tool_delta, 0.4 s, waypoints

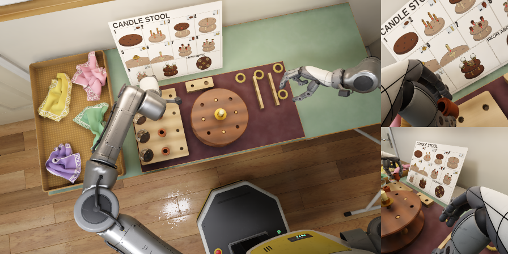R 366 885 290, -46 82 -35, -61 0 79, 48, tips 13 19 134, 25 83 136, 6 83 135, -11 44 71. L -134 965 311, 0 100 0, 30 0 -95, 25, tips 15 -27 134, 25 -67 135, 7 -70 135, -11 -47 60. Base. Camera 1087, 0 98 18, 100 0 0

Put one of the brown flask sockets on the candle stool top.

R500500500t500500500i500501500r500500500 L564524461499500500485t499488497i500503500m500507498r499501500 B500500500
